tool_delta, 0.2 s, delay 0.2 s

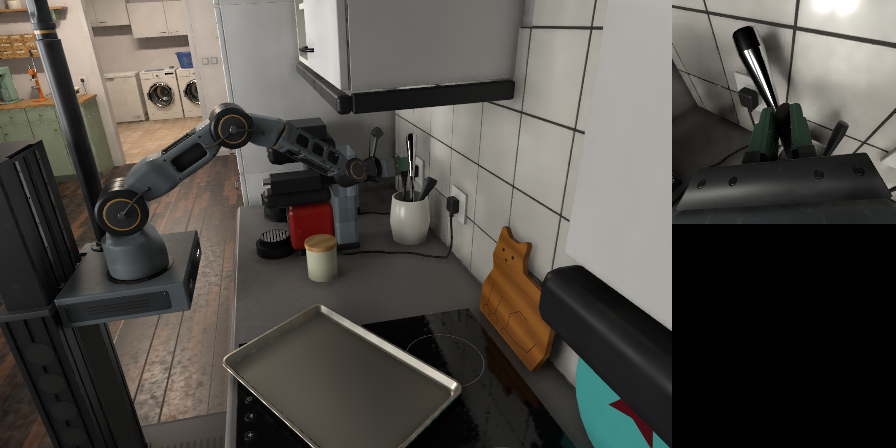R 169 402 1280, 80 9 59, 59 -25 -77, 17. Camera 619, -2 41 91, 100 6 0

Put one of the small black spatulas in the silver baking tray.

R545513472501519503483
